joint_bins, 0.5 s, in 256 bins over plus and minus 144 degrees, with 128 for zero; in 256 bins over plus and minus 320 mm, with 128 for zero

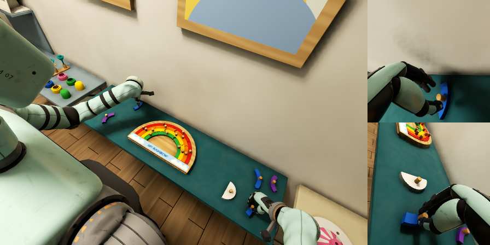R joints -6 69 4 96 117 -66 -35, 387 -465 38, 0 0 -100, 71 70 0, 4, tips 13 30 104, 21 47 106, 6 47 106. L joints 39 21 -21 91 41 -129 119, 558 238 46, 0 0 -100, -65 -76 -1, 26, tips 12 -20 105, 21 -59 106, 5 -59 105. Torso joints 237. Base. Camera 70 -300 707, 58 29 -76, 53 -85 8

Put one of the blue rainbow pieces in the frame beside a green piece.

132 133 124 140 124 130 140 0 128 128 128 128 128 128 128 128 128 128 128 128 128 128 128 128 83 128 128 128 128 128 128 128 128 128 128 128 128 128
